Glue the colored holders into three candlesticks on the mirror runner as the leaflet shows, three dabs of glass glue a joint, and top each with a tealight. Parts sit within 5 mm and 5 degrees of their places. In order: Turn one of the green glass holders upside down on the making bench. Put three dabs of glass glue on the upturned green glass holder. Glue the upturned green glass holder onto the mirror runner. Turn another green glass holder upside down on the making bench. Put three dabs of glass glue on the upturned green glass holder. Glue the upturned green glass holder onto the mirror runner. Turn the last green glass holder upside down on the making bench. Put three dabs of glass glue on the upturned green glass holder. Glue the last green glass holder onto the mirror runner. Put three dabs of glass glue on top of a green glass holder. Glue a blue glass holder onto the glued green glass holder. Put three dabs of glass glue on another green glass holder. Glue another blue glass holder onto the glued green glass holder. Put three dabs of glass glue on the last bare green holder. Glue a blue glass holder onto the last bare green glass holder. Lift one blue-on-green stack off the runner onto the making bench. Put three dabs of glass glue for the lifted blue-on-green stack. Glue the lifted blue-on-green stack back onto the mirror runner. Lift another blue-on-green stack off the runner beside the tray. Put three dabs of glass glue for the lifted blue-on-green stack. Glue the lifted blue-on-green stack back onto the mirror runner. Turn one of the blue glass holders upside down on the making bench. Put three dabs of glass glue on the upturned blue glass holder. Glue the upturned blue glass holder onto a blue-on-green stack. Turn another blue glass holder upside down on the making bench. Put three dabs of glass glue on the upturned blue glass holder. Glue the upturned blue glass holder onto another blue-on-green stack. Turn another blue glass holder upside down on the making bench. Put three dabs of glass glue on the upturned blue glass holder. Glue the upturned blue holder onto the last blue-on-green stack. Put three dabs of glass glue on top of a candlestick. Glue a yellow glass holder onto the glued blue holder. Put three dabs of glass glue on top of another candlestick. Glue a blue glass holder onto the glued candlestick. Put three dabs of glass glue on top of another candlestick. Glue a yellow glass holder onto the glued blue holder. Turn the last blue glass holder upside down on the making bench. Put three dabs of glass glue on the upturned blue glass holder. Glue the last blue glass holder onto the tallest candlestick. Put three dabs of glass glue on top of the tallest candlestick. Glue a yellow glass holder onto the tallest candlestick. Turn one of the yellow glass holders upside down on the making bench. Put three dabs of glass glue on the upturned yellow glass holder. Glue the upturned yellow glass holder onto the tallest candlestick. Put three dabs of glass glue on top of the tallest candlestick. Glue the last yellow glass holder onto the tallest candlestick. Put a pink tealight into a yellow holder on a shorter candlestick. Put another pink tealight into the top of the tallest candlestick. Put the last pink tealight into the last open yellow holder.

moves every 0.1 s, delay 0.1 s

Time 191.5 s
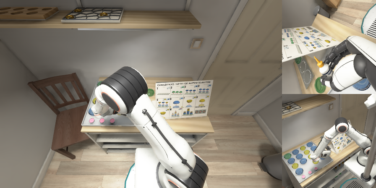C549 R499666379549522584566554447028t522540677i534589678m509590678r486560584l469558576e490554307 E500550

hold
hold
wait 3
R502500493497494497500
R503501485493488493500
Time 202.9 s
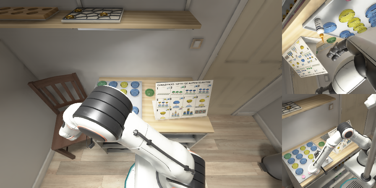C549 R479647348597486521495571571103t521504677i533629678m509629678r486557594l470555584e482552290 E500550

R505512536492499513500
R505510530492498511500
R503506521494498508500
R502503512
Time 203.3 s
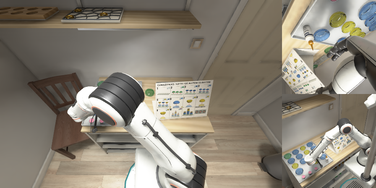C549 R481654363598506521482576563103t521504677i533629678m509629678r486557594l470555584e489549297 E500550

R501501505499499502500
hold
R501499500500499501500
hold
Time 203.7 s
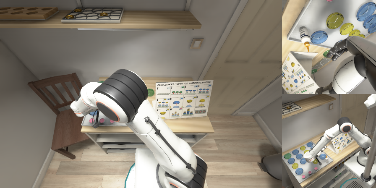C549 R481655367597510521479577560103t521504676i533629678m509629678r486557594l470555584e490549298 E500550

R501499499
R501499500
R502501504499499502500
R503503510497498504500
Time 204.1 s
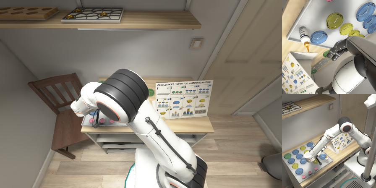C549 R481655368597511522478577560103t521504676i533629678m509629678r486557594l470555584e490549298 E500550

R504505519495497507500
R505508528493495510500
R506510536492494512500
R507511540492493514500
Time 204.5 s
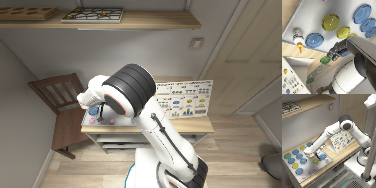C549 R482659378594523526466579551103t521504677i533629678m509629678r486557594l470555584e495547300 E500550

R507510541494492515500
R508508541495492516500
R509505543497492517500
R511501546500493518500
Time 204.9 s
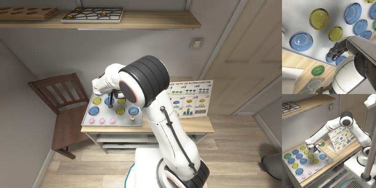C549 R484665396584545532445574539103t521504677i533629678m509629678r486557594l470555584e503545306 E500550

R514499546503495518500
R516498545505497518500
R518496542506499518500
R520494539507502517500
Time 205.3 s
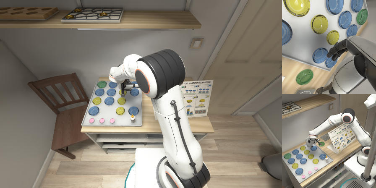C549 R489666416568562539427556539103t521504677i533629678m509629678r486557594l470555584e512544311 E500550

R521493533507505516500
R521494527506508515500
R520495521505510513500
R519497516504511512500
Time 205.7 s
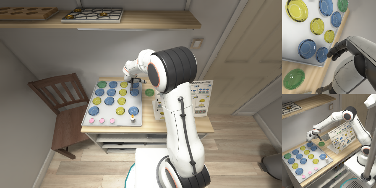C549 R497665430557573538421535550103t521504676i533629678m509629678r486557594l470555584e520543314 E500550

R518499512503512512500
R517500508502513511500
R515501505501514510500
R514501503500514509500
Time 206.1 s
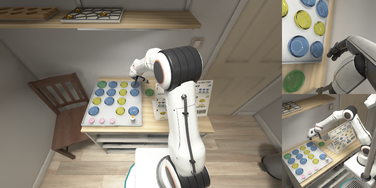C549 R504665435550581530428520566103t521504677i533629678m509629678r486557594l470555584e524544316 E500550

R512503501500515509500
R510504499500515508500
R509505498499515508500
R509505498499515508500
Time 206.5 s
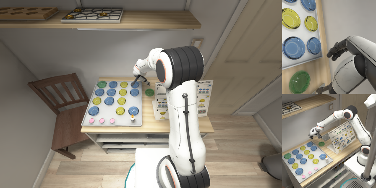C549 R508668435544588519442511581103t521504676i533629678m509629678r486557594l470555584e525544318 E500550

R510505498499516508500
R509505498500515507500
R508505498500516506500
R508505497500516506500
